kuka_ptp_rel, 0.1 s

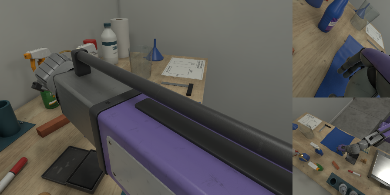R joints 29 90 116 -34 -73 67, 583 -404 50, 0 0 -100, -2 -100 0, 44, tips 15 18 122, 21 77 123, 4 77 123, -12 78 120, -28 80 107. Torso joints 650. Camera 278 4 405, 27 -82 -50, -95 -31 -1

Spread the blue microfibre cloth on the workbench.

PTP_REL {A1 -0.04, A2 -0.85, A3 0.0, A4 -0.16, A5 0.68, A6 0.53}
GRIP(44.7)
